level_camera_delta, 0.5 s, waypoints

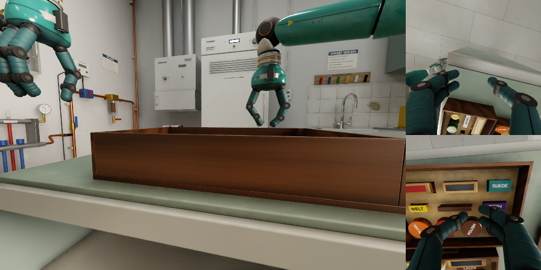R 180 -2 440, 0 100 0, 97 0 -26, 19, tips 0 -19 145, 12 17 147, -12 17 147. L -282 -57 289, 0 100 0, 5 0 100, 51, tips 0 35 146, 12 -33 147, -12 -33 147. Base. Camera 940, 0 9 100, 100 0 0

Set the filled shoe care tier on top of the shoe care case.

R491500503497540499501t500499500i500500500m500500500 L500500500500500500501t500500500i500500500m500500500 B500500500
